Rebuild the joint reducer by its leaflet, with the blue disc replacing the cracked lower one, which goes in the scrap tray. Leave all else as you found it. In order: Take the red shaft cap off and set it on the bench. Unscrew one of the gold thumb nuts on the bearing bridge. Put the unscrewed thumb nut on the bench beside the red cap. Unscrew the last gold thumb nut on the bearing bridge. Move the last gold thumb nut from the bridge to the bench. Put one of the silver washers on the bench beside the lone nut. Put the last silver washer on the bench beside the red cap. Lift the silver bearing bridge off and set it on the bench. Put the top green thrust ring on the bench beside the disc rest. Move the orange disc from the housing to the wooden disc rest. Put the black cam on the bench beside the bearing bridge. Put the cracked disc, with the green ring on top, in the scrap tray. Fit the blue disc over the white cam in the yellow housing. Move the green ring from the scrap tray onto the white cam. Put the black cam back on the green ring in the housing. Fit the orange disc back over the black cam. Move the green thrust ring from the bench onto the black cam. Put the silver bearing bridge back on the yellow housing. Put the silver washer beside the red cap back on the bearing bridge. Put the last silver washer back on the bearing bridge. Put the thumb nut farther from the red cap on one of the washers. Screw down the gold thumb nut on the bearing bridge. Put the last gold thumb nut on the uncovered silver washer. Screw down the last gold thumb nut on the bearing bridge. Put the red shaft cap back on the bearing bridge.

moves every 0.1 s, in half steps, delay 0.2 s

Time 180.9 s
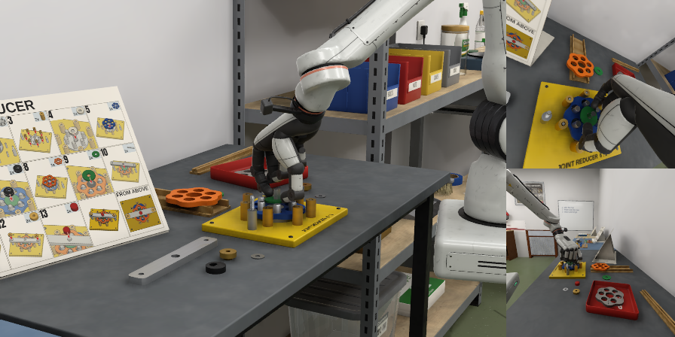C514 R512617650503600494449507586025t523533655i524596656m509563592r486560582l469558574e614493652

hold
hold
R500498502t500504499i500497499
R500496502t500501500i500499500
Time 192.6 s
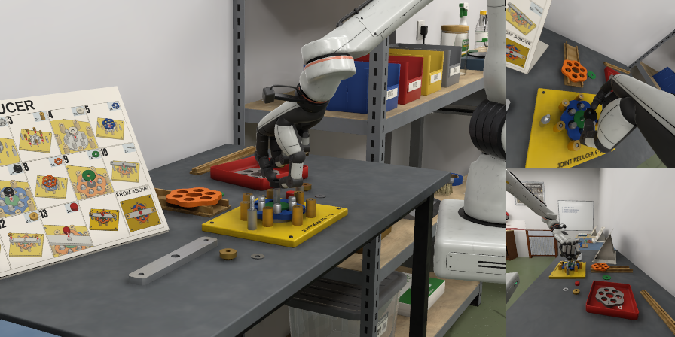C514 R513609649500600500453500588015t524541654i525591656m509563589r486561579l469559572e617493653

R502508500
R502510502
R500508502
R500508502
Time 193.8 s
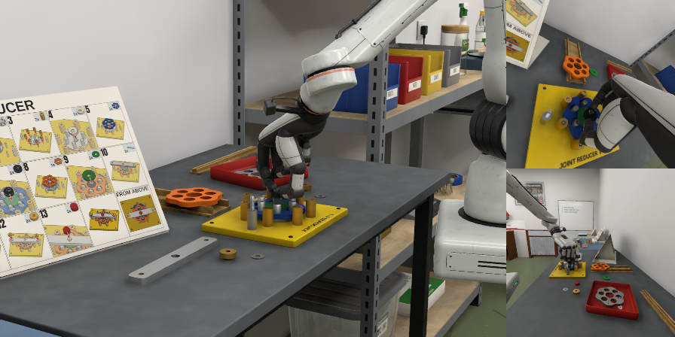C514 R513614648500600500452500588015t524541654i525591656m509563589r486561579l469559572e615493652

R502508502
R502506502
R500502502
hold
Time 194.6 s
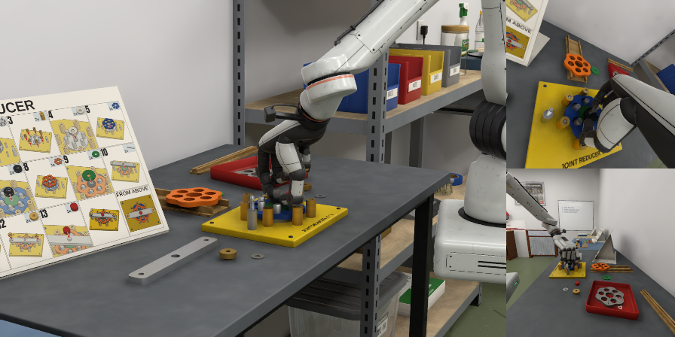C514 R513617649500600500453500588015t525541654i525591656m509563589r486561579l469559572e613493651

R500486502t500499500i500501500
R500482502t500498499i500502499
R502480502t500498500i500502500
R502484500t499497500i499504500m500500502r500499501l500499501
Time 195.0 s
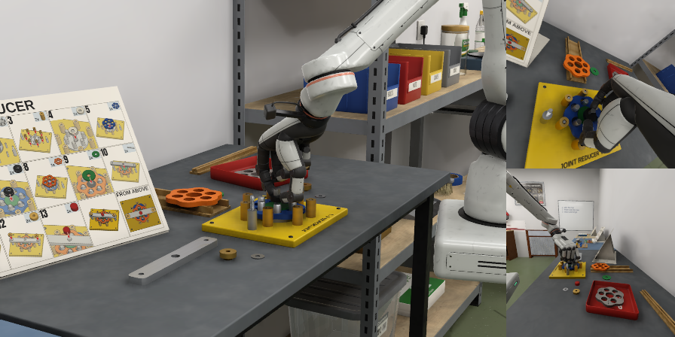C514 R513616649500600500453500588017t525539655i525592656m509563589r486561579l469559572e614493651

R500488500m500499508r500498506l501498505
Rm500498510r500498505l500498504
Rt499499500i500501500m500499510r500498508l501498508
Rm500500507r500500506l501499505
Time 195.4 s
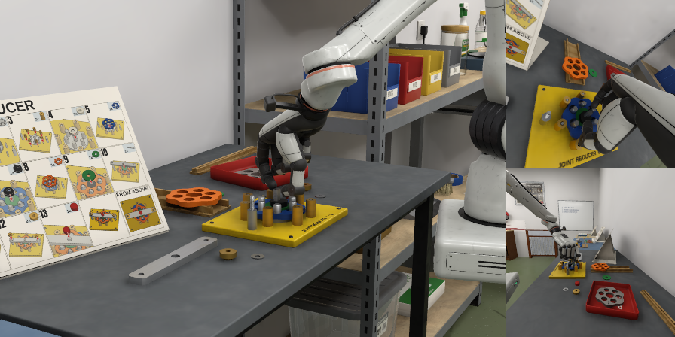C514 R513612649500600500453500588022t525537654i524596656m509563593r486560581l469558574e616493652

Rm500500505r500500505l501500504
R502496502t500498500i500503500r500500503l500500502
R502478502t498493507i498508507l500500502
R500460502500498500500t495490515i497513518r500499502l500500502
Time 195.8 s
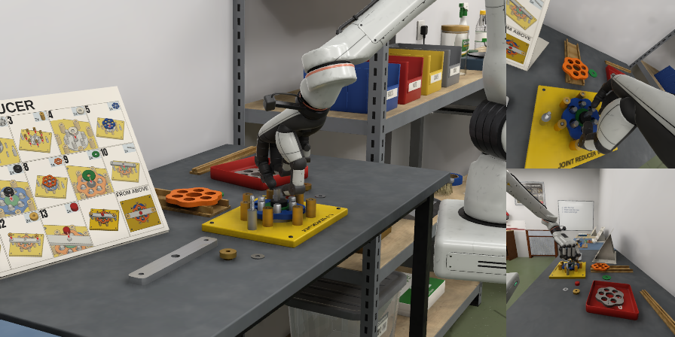C514 R513612649500600500453500588023t524535654i524597656m509562604r486559590l469556581e616493652

R490458507500488500500t498487519i499511519r500499502l501500502
R481470511500476500500t502485513i500515511l501499501
R475480516500468500500t501485506i500516504l501499501
R473486518500466500500t501482502i500517501
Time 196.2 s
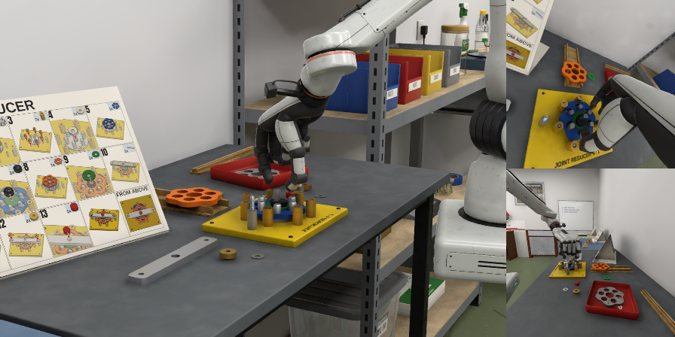C514 R512606649500600500449500586042t520524670i521612674m509561605r486558593l469556584e620493654

R471488520500466502500t500481500i500516500
R469490518500466502500t500486500i500511500
R471494518500466502500t499493500
R471494518498464502500t499498500
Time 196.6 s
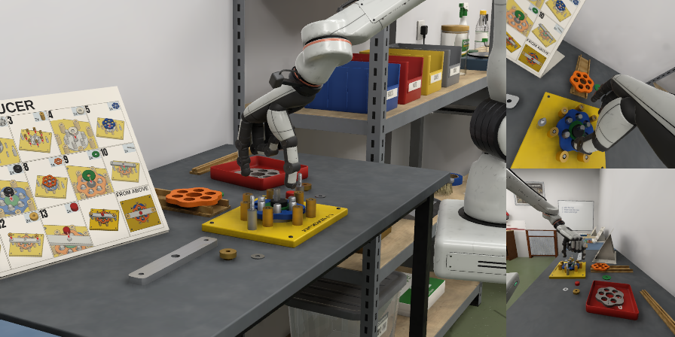C514 R506602653501600500429500571076t522501677i521634678m509561605r486557593l470555585e623493655

R471496518498464502500
R471498518500464502500
R471500518500464502500
R471500518498466502500
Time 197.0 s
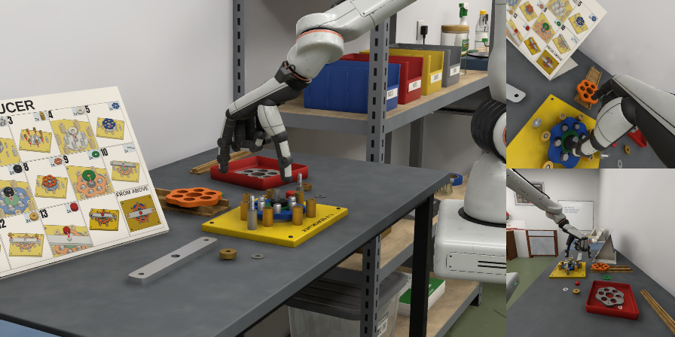C514 R500601656501600500413501549085t521494677i521639678m509561605r486557593l470555585e623493655

R471500518498466502500
R471500518498466502500
R471500518498468502500
R473498518498470502500
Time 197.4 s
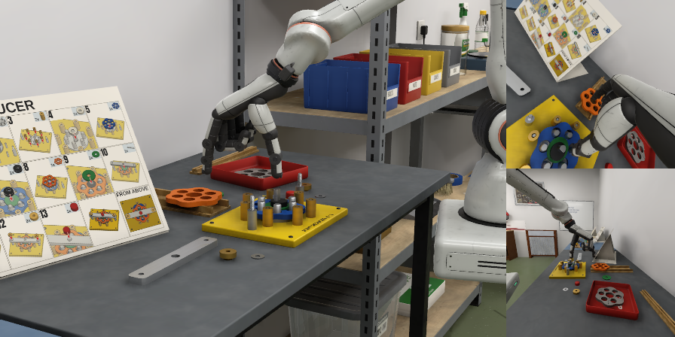C514 R493602660501600501403501525085t521494677i521639678m509561605r486557593l470555585e619493656

R475498516498470502500
R475500516498470502500
R473502516498468502500
R471500518498466502500
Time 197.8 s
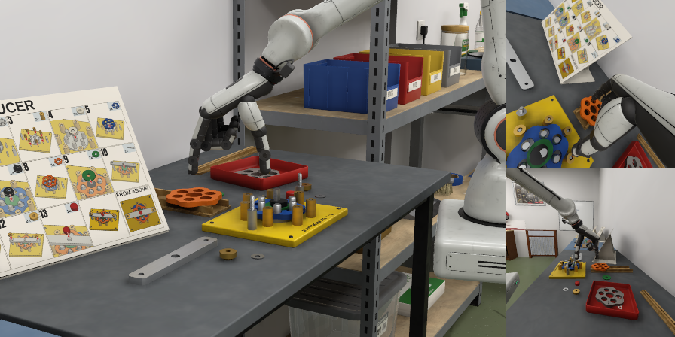C514 R487602664501600501400501501085t521494677i521639678m509561605r486557593l470555585e613493657

R471500518498466502500
R469498518498464502500
R469500516498464500500
R469500518498464500500
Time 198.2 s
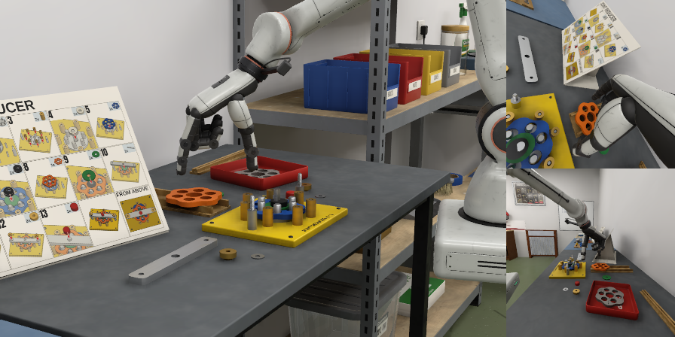C514 R481602667500600501403501475085t521494677i521639678m509561605r486557593l470555585e604495660

R473500516496468500500
R477502516498470500500
R483510511498476500500
R490524507
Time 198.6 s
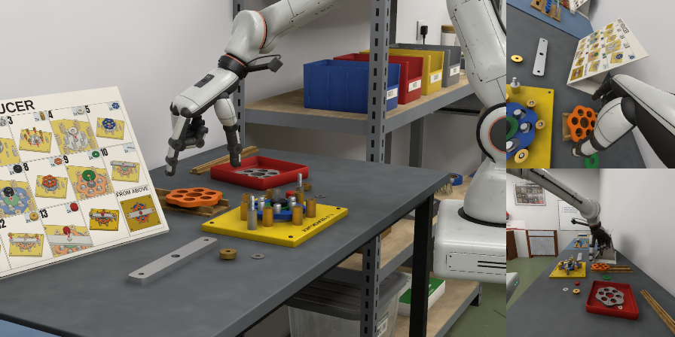C514 R474602671500600501413501450085t521494677i521639678m509561605r486557593l470555585e592499665

R498528504
R504518500
R502502500500500502500
hold
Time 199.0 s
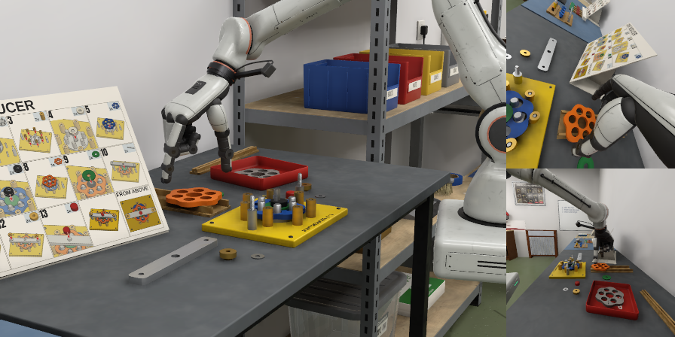C514 R471607673501600500419501441085t521494677i521639678m509561605r486557593l470555585e586503668

hold
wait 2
R504498500
hold
hold
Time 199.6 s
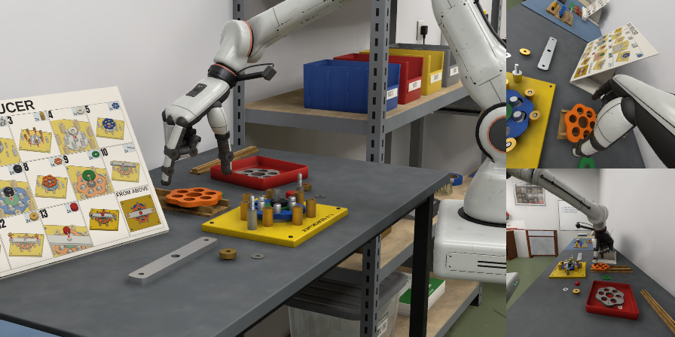C514 R471607673500600500419500441085t521494677i521639678m509561605r486557593l470555585e586503668

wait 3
R502514500
R504532498
R504544498
R504544500
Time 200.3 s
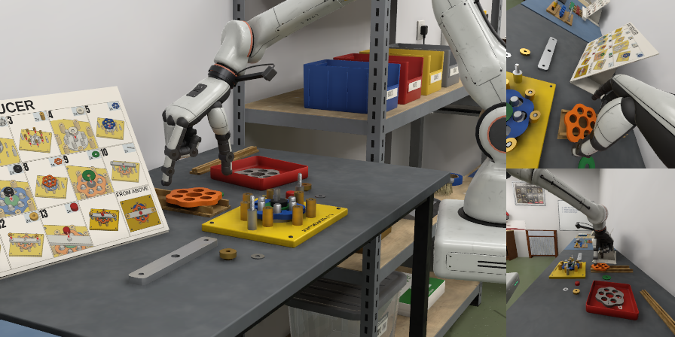C514 R471608673500600500419500441085t521494677i521639678m509561605r486557593l470555585e585503668

R502534500
R502522500
R502510500
hold
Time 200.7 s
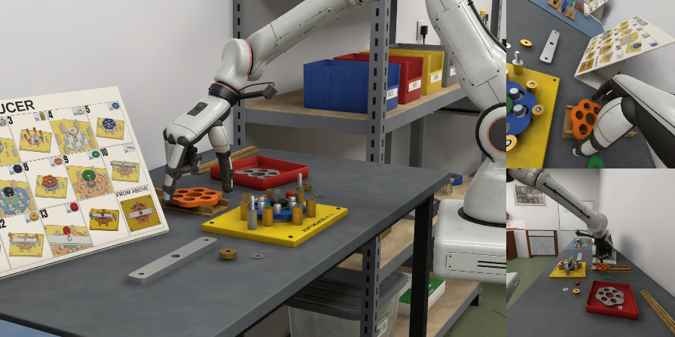C514 R471617672500600500419500441085t521494677i521639678m509561605r486557593l470555585e582505669

R502498502
hold
Rt500503500i500498500
R502498500t500505500i500495500
hold
Rt500504500i500496500
Rt500504500i500496500
